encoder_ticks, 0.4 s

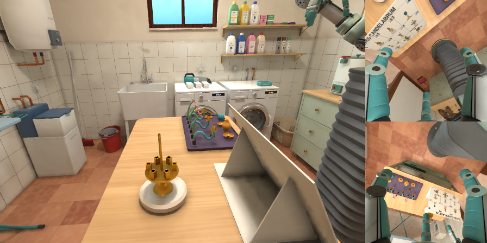R joints 130 30 -81 100 -104 142 115, 362 -127 570, 0 0 -100, 0 100 0, 142, tips 0 -82 147, 71 41 147, -71 41 147. L joints 129 26 -103 77 -103 128 -85, 507 158 524, 0 0 -100, 0 -100 0, 142, tips 0 82 147, 71 -41 147, -71 -41 147. Torso joints 505. Base. Camera 881 741 452, 6 -92 -38, -100 -5 -2
3524,2391,1132,3186,865,3661,3359,142,0,-82,147,71,41,147,-71,41,147,3511,2342,875,2924,875,3503,1081,142,0,82,147,71,-41,147,-71,-41,147,505,0,0,2048

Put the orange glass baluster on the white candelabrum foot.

3525,2389,1128,3180,863,3661,3354,142,0,-82,147,71,41,147,-71,41,147,3511,2339,872,2916,875,3504,1074,142,0,82,147,71,-41,147,-71,-41,147,505,4,4,2035
